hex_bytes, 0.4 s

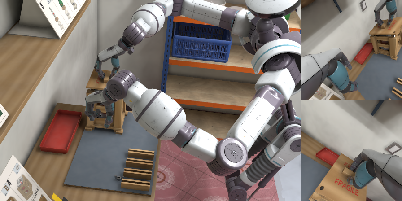R -136 975 1629, 0 100 1, -100 0 10, 17, tips 22 41 153, 30 78 154, 6 79 154. L -135 954 1250, 0 100 0, 85 0 -53, 32, tips 21 -22 153, 22 -94 155, 9 -54 93. Base. Camera 1259, 4 56 83, 100 -7 0

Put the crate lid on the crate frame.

80B806856800800800FC0800800800800800800800800800800800800800800800BAB800800800800800800800800800800800800
